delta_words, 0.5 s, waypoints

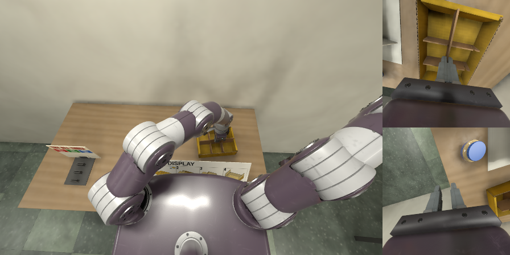R 417 747 187, 0 100 0, -98 0 18, 24. L 143 814 399, 0 100 0, -10 0 100, 2. Base. Camera 907, 0 86 51, 100 0 0

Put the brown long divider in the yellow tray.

R right 0 tipaway 0 L down 12 open 1 B500500500
